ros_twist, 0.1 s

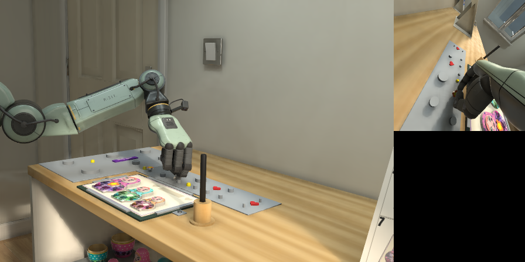R 518 -511 817, 0 0 -100, -52 -85 0, 0, tips 22 45 128, 25 64 130, 8 53 78, -13 51 69. Camera -414 -1090 1140, 86 48 -18, 49 -87 3

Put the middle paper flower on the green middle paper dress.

twist: {linear: {x: 0.004, y: -0.003, z: 0.020}, angular: {x: 0.00, y: 0.00, z: 0.00}}
gripper: {position: 0.000}
thumb: {thumb_x: 0.000, thumb_y: -0.010, thumb_z: 0.001}
index: {index_x: 0.000, index_y: 0.014, index_z: 0.004}
middle: {middle_x: 0.000, middle_y: 0.000, middle_z: 0.000}
ring: {ring_x: 0.000, ring_y: 0.000, ring_z: 0.000}
